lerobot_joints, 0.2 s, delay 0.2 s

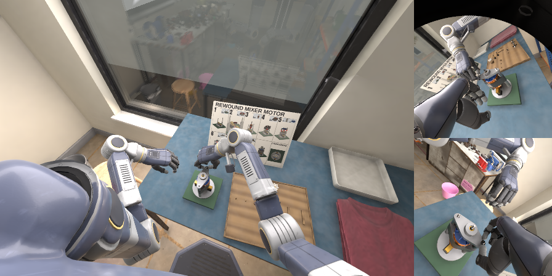R joints -28 37 -9 61 40 -84 -68, 426 145 134, 0 0 -100, -25 97 0, 5, tips 17 33 105, 20 61 108, 6 45 72, -10 41 64, -22 40 57. L joints 48 8 -2 99 52 -114 -89, 350 286 154, 10 -18 -98, -46 87 -21, 19, tips 15 -30 125, 21 -64 125, 4 -65 126, -12 -65 122, -28 -67 109. Torso joints 708. Base. Camera 105 28 764, 60 22 -77, 34 -94 0
{"right_j1.pos": -27.7, "right_j2.pos": 37.5, "right_j3.pos": -9.1, "right_j4.pos": 61.2, "right_j5.pos": 40.0, "right_j6.pos": -84.2, "right_j7.pos": -67.9, "right_grip.pos": 5, "right_thumb_x.pos": 16.7, "right_thumb_y.pos": 33.4, "right_thumb_z.pos": 104.5, "right_index_x.pos": 19.6, "right_index_y.pos": 61.3, "right_index_z.pos": 107.7, "right_middle_x.pos": 6.2, "right_middle_y.pos": 44.6, "right_middle_z.pos": 71.8, "right_ring_x.pos": -10.1, "right_ring_y.pos": 41.2, "right_ring_z.pos": 64.1, "right_little_x.pos": -21.6, "right_little_y.pos": 40.1, "right_little_z.pos": 57.4, "left_j1.pos": 48.1, "left_j2.pos": 7.5, "left_j3.pos": -2.0, "left_j4.pos": 99.3, "left_j5.pos": 52.2, "left_j6.pos": -114.2, "left_j7.pos": -88.9, "left_grip.pos": 20, "left_thumb_x.pos": 15.0, "left_thumb_y.pos": -29.9, "left_thumb_z.pos": 124.6, "left_index_x.pos": 21.0, "left_index_y.pos": -64.0, "left_index_z.pos": 125.3, "left_middle_x.pos": 4.1, "left_middle_y.pos": -64.5, "left_middle_z.pos": 125.5, "left_ring_x.pos": -12.4, "left_ring_y.pos": -65.2, "left_ring_z.pos": 121.7, "left_little_x.pos": -27.6, "left_little_y.pos": -67.4, "left_little_z.pos": 109.5, "t1.pos": 708.1, "forward.pos": 0.0, "left.pos": 0.0, "turn_left.pos": 0.0}

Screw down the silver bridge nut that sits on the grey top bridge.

{"right_j1.pos": -27.7, "right_j2.pos": 37.5, "right_j3.pos": -9.0, "right_j4.pos": 61.2, "right_j5.pos": 40.0, "right_j6.pos": -84.1, "right_j7.pos": -67.9, "right_grip.pos": 0, "right_thumb_x.pos": 9.5, "right_thumb_y.pos": 39.5, "right_thumb_z.pos": 104.9, "right_index_x.pos": 26.3, "right_index_y.pos": 53.3, "right_index_z.pos": 106.9, "right_middle_x.pos": 6.2, "right_middle_y.pos": 44.6, "right_middle_z.pos": 71.0, "right_ring_x.pos": -10.1, "right_ring_y.pos": 41.2, "right_ring_z.pos": 64.3, "right_little_x.pos": -21.3, "right_little_y.pos": 40.1, "right_little_z.pos": 56.7, "left_j1.pos": 48.0, "left_j2.pos": 7.6, "left_j3.pos": -2.0, "left_j4.pos": 99.3, "left_j5.pos": 52.2, "left_j6.pos": -114.2, "left_j7.pos": -88.9, "left_grip.pos": 20, "left_thumb_x.pos": 15.1, "left_thumb_y.pos": -29.5, "left_thumb_z.pos": 124.7, "left_index_x.pos": 21.0, "left_index_y.pos": -64.1, "left_index_z.pos": 125.3, "left_middle_x.pos": 4.1, "left_middle_y.pos": -64.4, "left_middle_z.pos": 126.1, "left_ring_x.pos": -12.5, "left_ring_y.pos": -65.7, "left_ring_z.pos": 121.7, "left_little_x.pos": -27.5, "left_little_y.pos": -67.3, "left_little_z.pos": 109.4, "t1.pos": 708.1, "forward.pos": -0.1, "left.pos": -0.1, "turn_left.pos": 0.0}
